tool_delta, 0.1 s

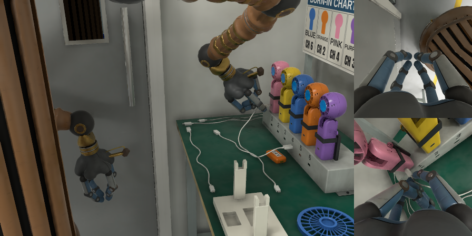R 290 487 1268, 67 73 14, -71 68 -14, 0, tips 0 35 115, 13 -1 179, 0 -7 139, -8 0 177. L -276 716 1074, 13 99 9, 82 -6 -57, 16, tips 0 18 179, 18 0 178, 0 -18 179, -17 0 178. Base. Camera 1386, -1 38 93, 100 4 0

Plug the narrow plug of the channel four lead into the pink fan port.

R498496497493503504500t500499505i494501499m500494490r505499499 L500500500500500500499t500500500i500500500m500500500r500500500
